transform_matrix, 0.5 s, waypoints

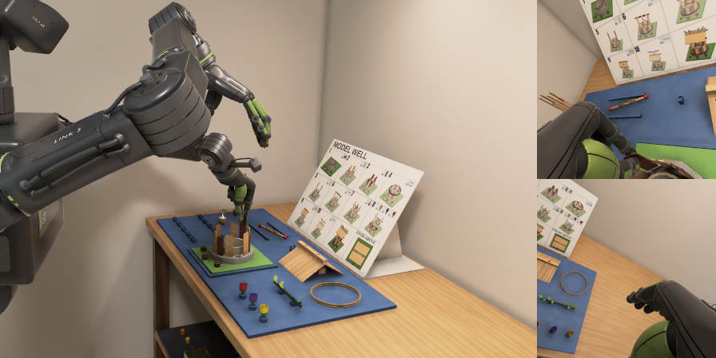R 426 9 393, 0 0 -100, 100 0 0, 96, tips 15 -12 123, 21 106 124, 4 106 125, -13 107 122, -28 104 102. L 498 381 114, 2 1 -100, -62 -79 -2, 0, tips 15 -39 124, 17 -52 126, 6 -44 66, -10 -41 59, -22 -40 53. Base. Camera 329 -1023 601, 16 95 -26, 99 -15 4
right matrix: -0.001 1.000 0.000 0.426 1.000 0.001 -0.002 0.009 -0.002 0.000 -1.000 0.393; gripper: 0.096; thumb: 0.015 -0.012 0.123; index: 0.021 0.106 0.124; middle: 0.004 0.106 0.125; ring: -0.013 0.107 0.122; little: -0.028 0.104 0.102
left matrix: 0.785 -0.619 0.020 0.498 -0.619 -0.785 0.012 0.381 0.009 -0.022 -1.000 0.114; gripper: 0.000; thumb: 0.015 -0.039 0.124; index: 0.017 -0.052 0.126; middle: 0.006 -0.044 0.066; ring: -0.010 -0.041 0.059; little: -0.022 -0.040 0.053
base: 0.000 0.000 0.000

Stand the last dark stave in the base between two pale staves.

right matrix: 0.000 1.000 -0.001 0.427 1.000 0.000 -0.002 0.009 -0.002 -0.001 -1.000 0.392
left matrix: 0.784 -0.620 0.020 0.498 -0.620 -0.784 0.011 0.381 0.009 -0.021 -1.000 0.106; thumb: 0.016 -0.044 0.123; index: 0.018 -0.045 0.124; middle: 0.006 -0.044 0.067; little: -0.021 -0.040 0.053
